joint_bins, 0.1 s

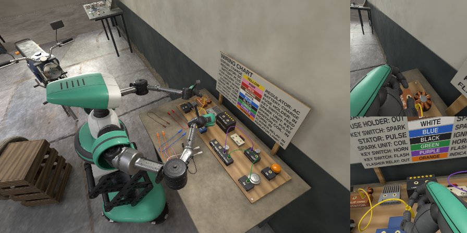R joints 105 55 -102 105 54 -36 105, 625 -109 129, 21 65 -73, 95 -31 -1, 1, tips 19 35 106, 19 55 108, 7 45 63, -10 43 56, -22 42 51. L joints 88 16 -79 71 20 -94 145, 723 112 130, 69 -10 -72, -16 -99 -2, 11, tips 18 -28 107, 18 -66 108, 7 -43 73, -10 -41 63, -22 -40 58. Torso joints 205. Base. Camera 150 -766 984, 26 65 -72, 89 -45 -8

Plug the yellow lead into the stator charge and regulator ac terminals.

124 110 132 119 115 105 152 0 128 128 128 128 128 128 128 128 128 128 128 128 128 128 128 125 144 131 142 133 147 113 31 128 128 128 128 128 128 128 128 128 128 128 128 128 128 128 128 128 128 128
